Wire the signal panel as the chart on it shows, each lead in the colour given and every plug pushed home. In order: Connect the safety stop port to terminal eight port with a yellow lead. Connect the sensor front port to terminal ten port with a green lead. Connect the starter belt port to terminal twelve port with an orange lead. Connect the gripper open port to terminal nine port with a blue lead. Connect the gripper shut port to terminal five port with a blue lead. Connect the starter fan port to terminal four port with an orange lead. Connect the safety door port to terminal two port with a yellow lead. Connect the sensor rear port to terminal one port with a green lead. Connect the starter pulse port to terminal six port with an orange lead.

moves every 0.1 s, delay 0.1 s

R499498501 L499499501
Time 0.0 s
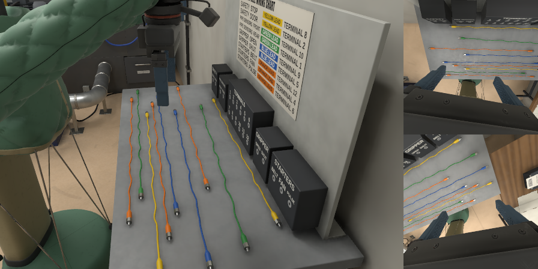C531 R483563392498600499497499400110e390563327 L482555540500600500495500400110e452555650

B498497501
B492488505
L497498500 B484476511
B477465515
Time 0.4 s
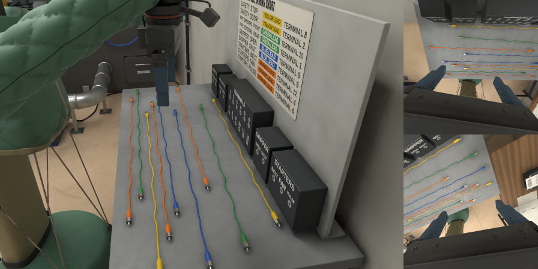C531 R483563391498600499498499400110e390563325 L480555540499600500496500400110e450554648

B472456518
R497499497 B470452520
B469450521
B470454520
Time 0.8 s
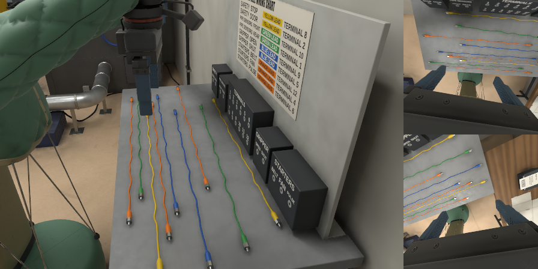C531 R475563380498600499503499400110e388563311 L465554528500600500502500400110e432554637

B474460517
B481470512
B487480508
hold
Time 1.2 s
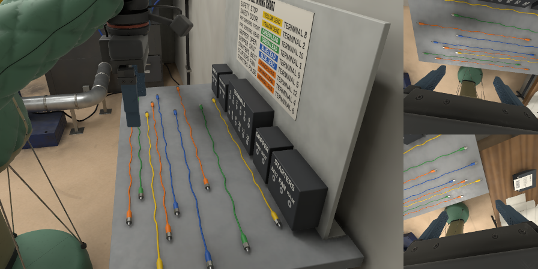C531 R472563372498600499508499400110e388562299 L454555519500600500506500400110e414555626

hold
hold
hold
hold
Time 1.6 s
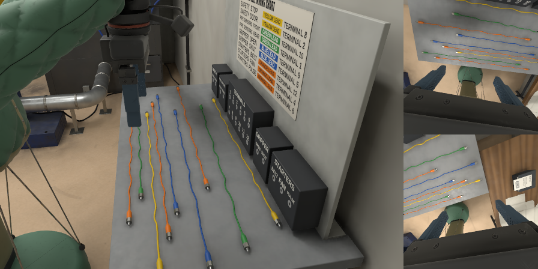C531 R472563373498600499508499400110e388562297 L454555520499600500507500400110e412555625

hold
hold
hold
hold
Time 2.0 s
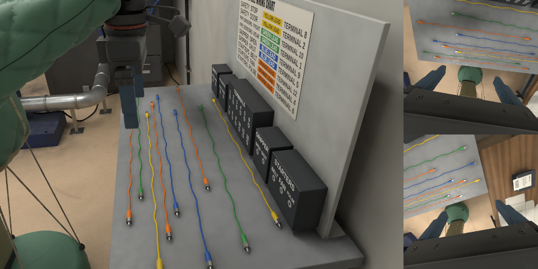C531 R471563372498600499508499400110e387563296 L454555519500600500507500400110e412554624

hold
R505506511500500497492 L505506502500500498493e499499501
R512513522501499495481 L512515502501499495482e493492505
R518520532501499493500 L519522504501499493500e489488508
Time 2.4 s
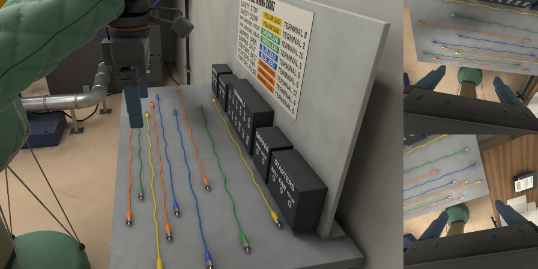C531 R473565375501600499508499400097e388563297 L456557519501600500507500400100e411554625

R522524538501499492488 L523526505501499492487e488486508
R523524540501499491500 L525530506500499491500e488485507
R524524540501499490488 L526532507500499491488e492494506
R524522539501499490500 L525532507501499491500e499508504
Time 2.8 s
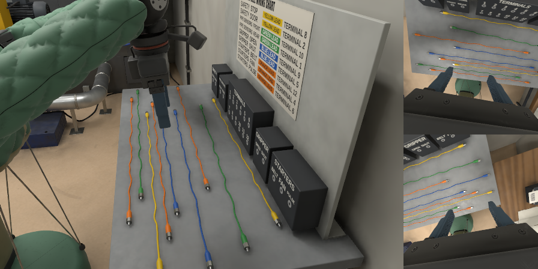C531 R483576390512599501510500400069e395564301 L466570521513599502509501400069e405547629

R525522539501498490488 L524531506501499491488e504515501
R525523541502498490500 L525531506501499490500
R525524541502499490488 L525528508501499490487
R527524543501499490500 L525528508501499490500
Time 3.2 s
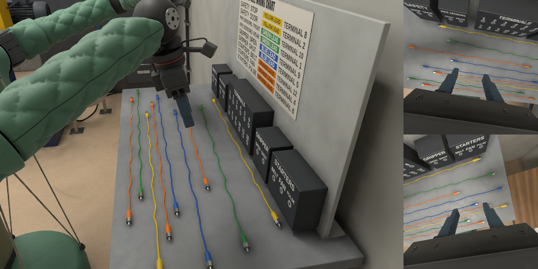C531 R494586407526597503512500401045e404566307 L477583524525597504510502401045e405551631

R528523544501499491488 L526527506500499491488
R526523543501499491500 L526527505500499491500
R524524542501498490488e528509525 L527529505501499491488
R523523538502498490500 L527528506501499490500
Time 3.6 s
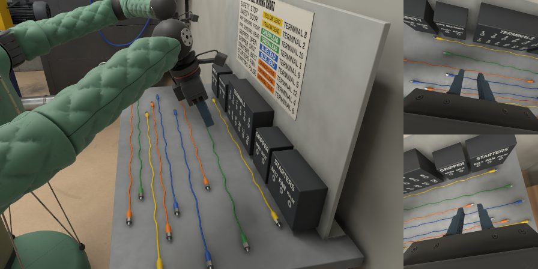C531 R506597425538592505513500401021e416570316 L489596526537593506512501401020e406558632

R523523537502499490490 L527528506501499490491
R524525537501499490500 L526529506501498491500
R524525536501499490492 L525530507501498491492e507517496
R522529534501499491500 L523531508501499491500
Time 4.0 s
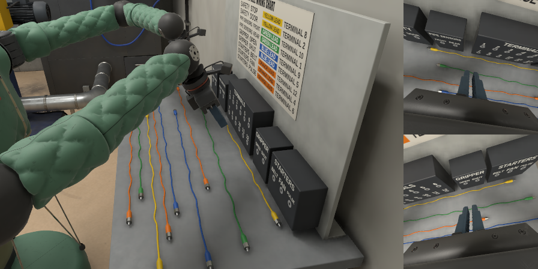C531 R517608441550586507515500401000e425574325 L501609529549587508514501401000e408565632

R520533531501499491500 L519532508501500492500
R518539525501499492500 L516533508501499492500
R517544518502499493500 L514534509501499493500
R514542511501499494500 L512533510501499493500
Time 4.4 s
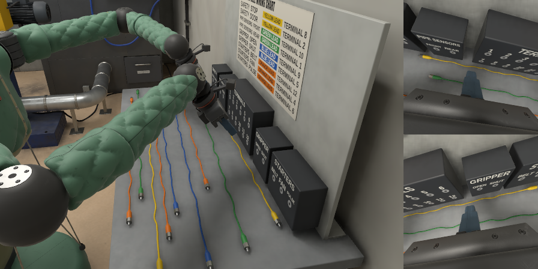C531 R525624453559580509516499401000e433582334 L510624532558581510516501401000e408572632

R512536508501499495500e507520511 L510532511501499494500
R507525506501499496500 L507528509501499495500
R503515504 L506524507501500496500
R500507502500500498500 L510522504500500497500
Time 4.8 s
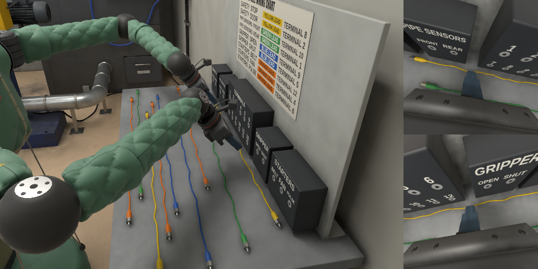C531 R530638457564576511518500402000e435589337 L515637536564576512517502402000e408579633

R500501500 L515521503
R499499499500500500500 L516519502
L514514502
R499498500 L511511501
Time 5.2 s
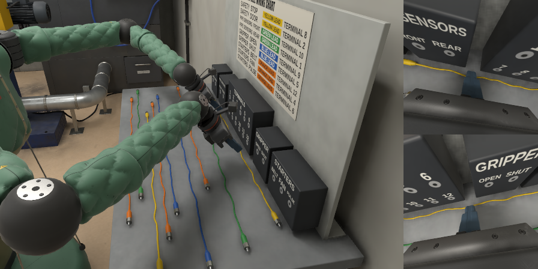C531 R530639457564576511518500402000e435591338 L521646538565575512517501402000e409585632

L507510500
L504510501
L502507500
L499503500
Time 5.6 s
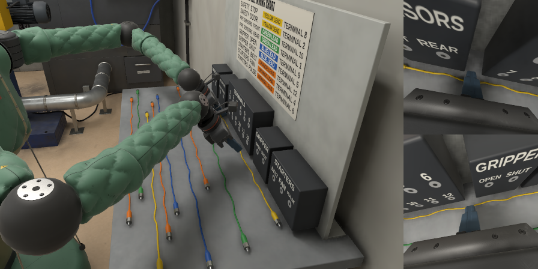C531 R530639457564576511518500402000e435591338 L524651538565575512517501402000e411587630

L497499500
L493499500500500502500
L490499499499500505500
L488499497499500506500
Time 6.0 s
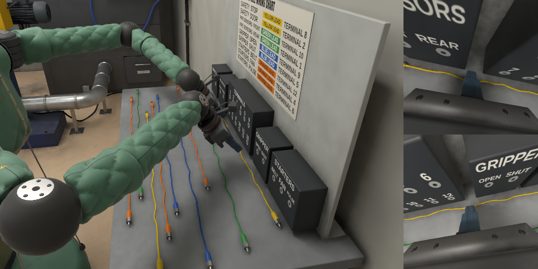C531 R530639457564576511518500402000e435591338 L523652538564576512517501401000e411588630

L487499497499500507500
L487500497499500507500
L487500499498500507500
L488500507499500506500
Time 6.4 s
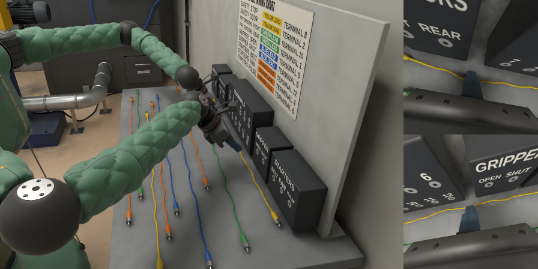C531 R530639457564576511518500402000e435591338 L518652537556582511517501401000e410586630

L488500519499500504500
Re503503504 L489500532500500503500e484498515
L491499541e480497519
L492499547
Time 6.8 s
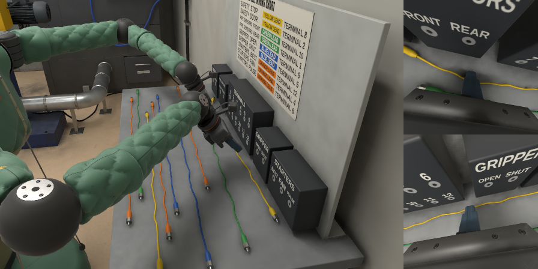C531 R530639457564576512518500402000e435591338 L513652546552585509516501401000e405585635

L492499547
L492500544
L492500538
L494500528
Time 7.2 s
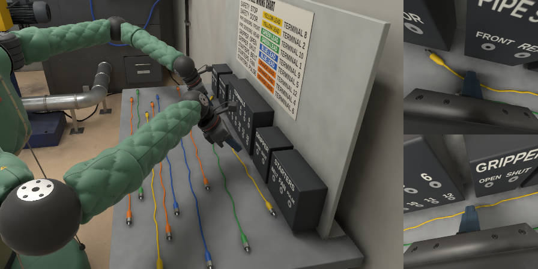C531 R530639457564576511518500402000e435591338 L510652564552585510517501401000e393585645

L496499520
L499495510
L501491504500499500500
L501489499500495499500
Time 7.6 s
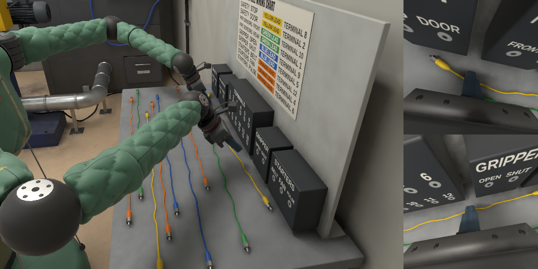C531 R530639457564576511518500402000e435591338 L509652572551585510517501401000e387585650

L498489498500490499500e512495492
L496488497500486499500e515495490
L496486498501483499500
L496488499501481499500
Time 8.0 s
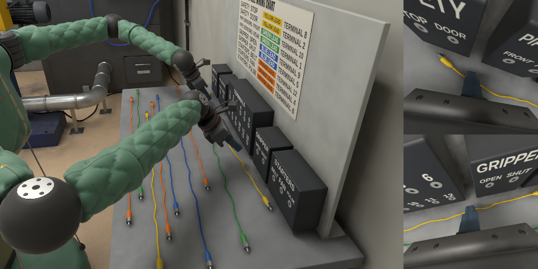C531 R530639457564576511518500402000e435591338 L509647572550585518533501406000e389582648

L496488499501481499514
L496491501501481499510
L495495505501481499519
L495497506501481499500
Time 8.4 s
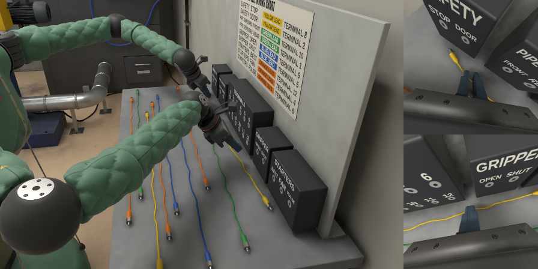C531 R530639457564576511518500402000e435591338 L507644572544584533558501419010e394581645

L495497505501482499518
L495497505501482499500
L494498506501481499506
L495497505501483499500
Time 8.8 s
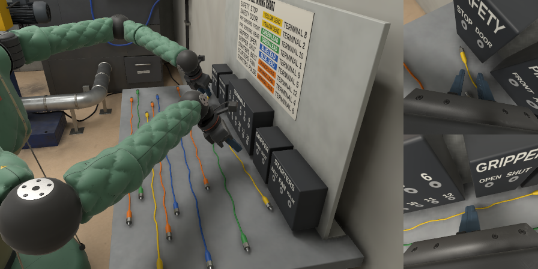C531 R530639457564576511518500402000e435591338 L506643575535583544578501437034e398582642

L496497505501486500503
L497497503501490500500
L498498501501494500500
L499498500500497500500
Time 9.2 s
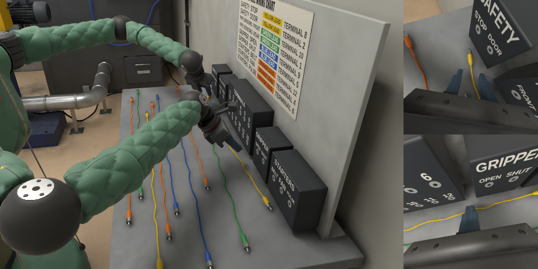C531 R530639457564576511518500402000e435591338 L505643577526582551588501453037e401582639

L499498500
hold
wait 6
R498497499 L498497499
hold
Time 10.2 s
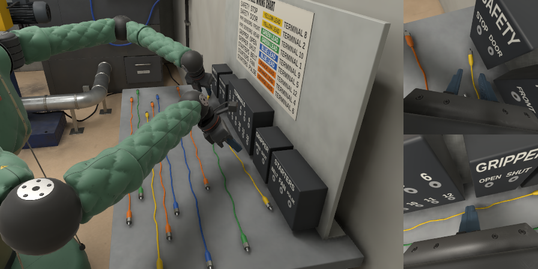C531 R530639457564576511518500402000e435591338 L505643577525582551589501454037e401582639

hold
hold
L502499512500501500494
R501500499 L506500523500502500500
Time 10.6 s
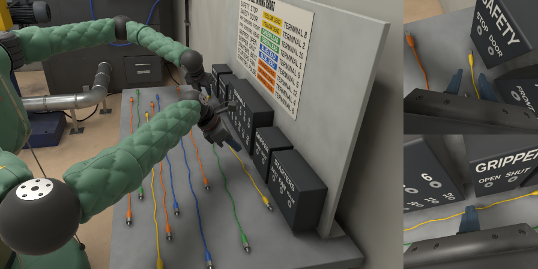C531 R530639457564576511518500402000e435591338 L505643577525582551589501454037e401582639

R509507501 L508502528500503499500
R517515502 L507506526500503499500
R518517502 L505512515
R515515501 L502517505
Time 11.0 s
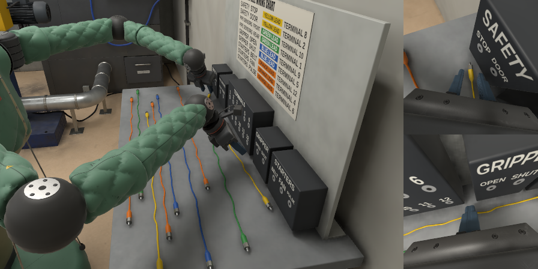C531 R535643457564576511518500402000e436592340 L508645589528582550587501451031e397583643

R510512500 L500516499
R507510500 L500512499500500500469
R504508500
R501507500 L499500499
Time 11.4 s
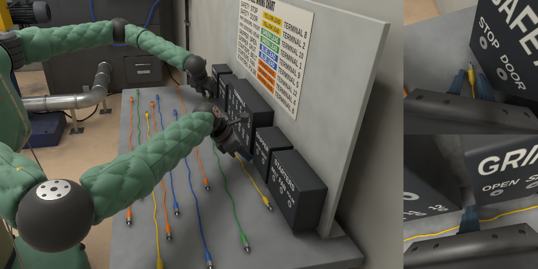C531 R540649458564576511518500402000e438595343 L509652589527582550587501451030e397586643

R498504500
R496500499
R493498498500501502500
R489498497499500505500
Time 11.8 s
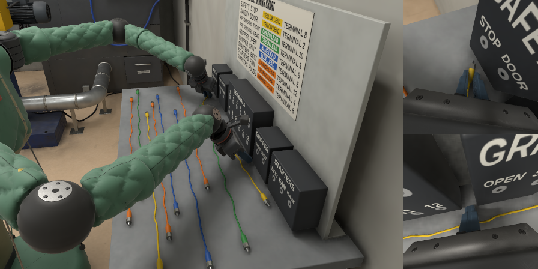C531 R539651458564576511518500402000e438596343 L509652589528582550587501451013e397586642

R488498497499500506500
R488499497499500506500
R488499497499500507500
R488499496499500507500
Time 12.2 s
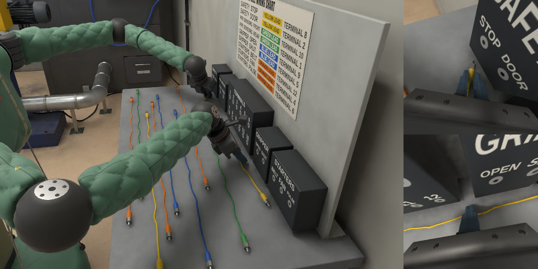C531 R534651457557581510517500402000e438595342 L509652589528582550587501451013e397586642

R492498487499500505500
R496498476499500504500
R501499465
R505500458
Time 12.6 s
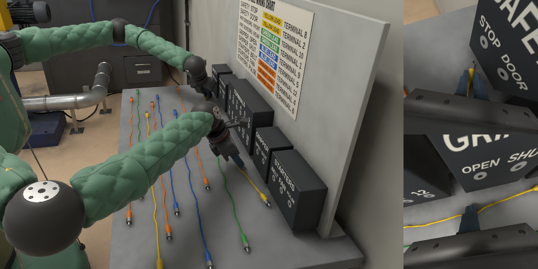C531 R532651450551585508517499402000e436593339 L509652589528582550587501451013e397586642

R507500456
R508501456
R507501459e488499486
R507500457
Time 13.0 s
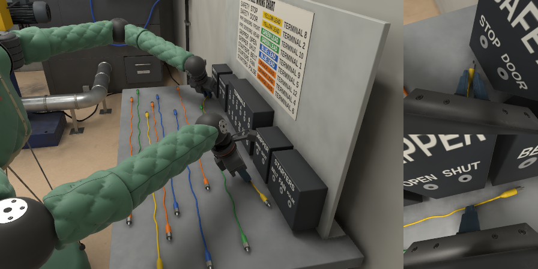C531 R535652432551586509518500402000e428593329 L509652589528582550587501451013e397586642

R507499458
R507500458
R507498458
R506498461
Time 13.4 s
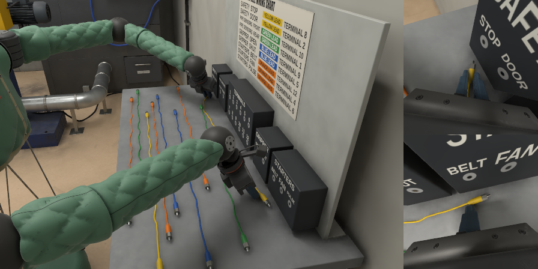C531 R539652414551586509518500402000e421592320 L509652589528582550587501451013e397585642

R505500469
R503498480
R502493490
R502489498500501500500 L499499501
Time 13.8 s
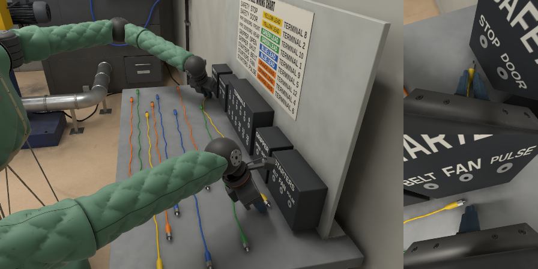C531 R541652402551586509518500402000e416592315 L509652589527582550587501451013e397585642

R500487501500505500500
R497487501500510499500
R494486500500514499500
R494485499500517499514
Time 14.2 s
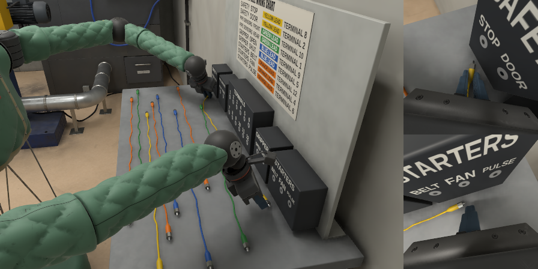C531 R541647402552585504507500400000e416590316 L509652589527582550587501451013e397585642

R496487498499519499508
R497492496499519499513e513497512
R498496493499519499500
R499496491500519499512
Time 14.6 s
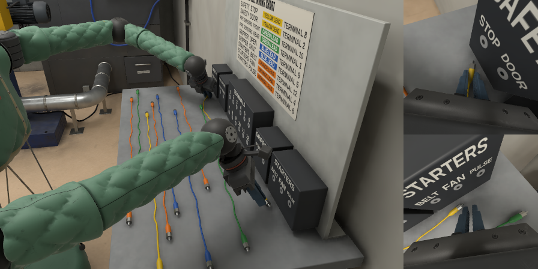C531 R540643401552585489480499402013e418588318 L509652589528582550587501451013e397586642

R500497491500518499500
R499499491499519499508
R498498492499519499500
R497497492499518499506
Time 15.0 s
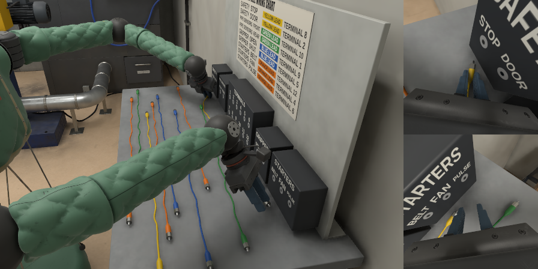C531 R540643397548584474454499411029e421588321 L509652589527582550587501451013e397586642

R497497493499517499500
R497498494500514499500
R498498496500510500500
R499497496500507500500
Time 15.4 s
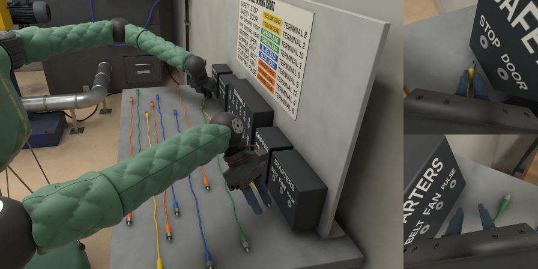C531 R539642394542583464435500424035e424588324 L509652589527582550587501451013e397586642

hold
R499498500500501500505
hold
hold
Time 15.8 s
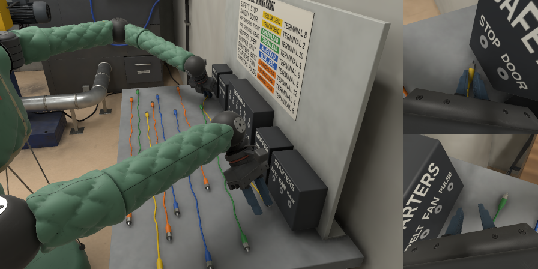C531 R539642393540583462432500427039e425588325 L509652589528582550587501451013e397586642

R499499500500500500497
hold
hold
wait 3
R495492499499495499484
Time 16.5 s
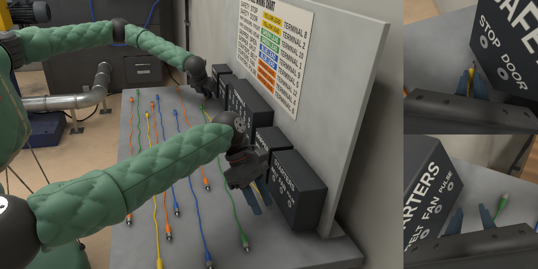C531 R539642393540583462432500427037e425589325 L509652589527582550587501451013e397586642

R490486499499491499469
R487482499499488499500
R487482500499487498478
R488484507499485498500
